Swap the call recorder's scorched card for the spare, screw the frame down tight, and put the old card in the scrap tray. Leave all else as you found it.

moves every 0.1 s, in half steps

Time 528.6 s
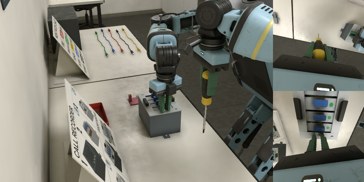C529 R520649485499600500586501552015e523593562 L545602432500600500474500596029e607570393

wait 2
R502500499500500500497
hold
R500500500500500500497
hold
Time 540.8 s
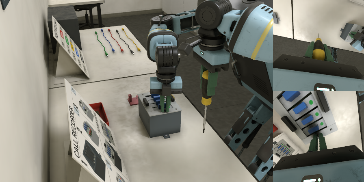C529 R520649484499600501600501494007e523594561 L545602432500600500474500596029e607570392

R500500500500562500500
R500500500499562503500
R500500500499562503500
R500500500498562501500
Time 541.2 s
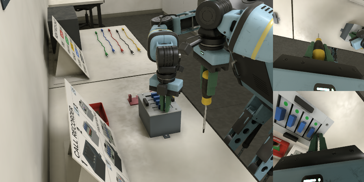C529 R520649485498600501589502454008e523595561 L545602432500600500474500596029e607570393

R500500500500562500500
R500500500500550500500
R500500500500526500500
hold
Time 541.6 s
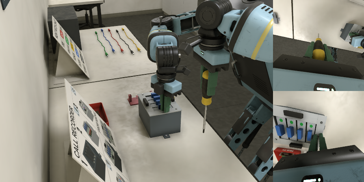C529 R520649485499600501564502423007e523595561 L545602432500600500474500596029e607570392

hold
R500500500500500500507
hold
hold
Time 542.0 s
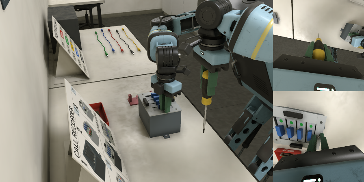C529 R520649485499600501563502422014e523595561 L545602432500600500474500596029e607570392

hold
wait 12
R500488500
R500474500500498500500
R498462501498490501500
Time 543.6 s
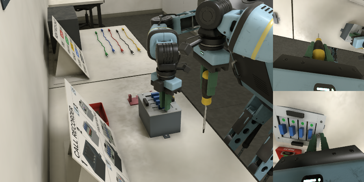C529 R520647485499600501563502422014e523594561 L545602432500600500474500596029e607570393

R497458503497480499500
R498462510499470498500
R501470517499466498500
R504482529499464498500
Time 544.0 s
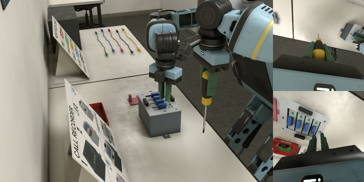C529 R520639487500600500577500437014e522590564 L545602432500600500474500596029e607570392

R506494539499464498503
R505500543500464500500
R505502543500464500500
R506504545502464499500
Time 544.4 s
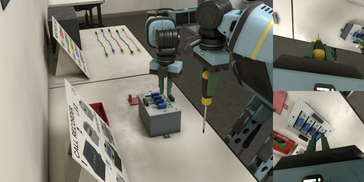C529 R521638497500600499593500464017e519590573 L545602432500600500474500596029e607570392

R504504546502464499500
R504504546500464500500
R504502546500464500500
R504502546502464499500
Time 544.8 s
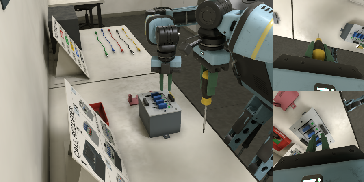C529 R522639506500600499599500488017e517591583 L545602432500600500474500596029e607570392

R506502545502464499500
R507500543500464500500
R505500543500464500500
R506500545500464500500
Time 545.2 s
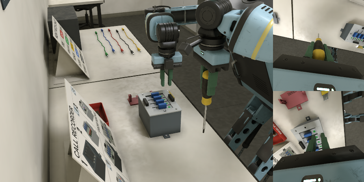C529 R524639517500600500598500520017e517591593 L545602432500600500474500596029e607570392

R506502545502464499500
R505502543502464499500
R506502545500464500500
R506502545500464500500
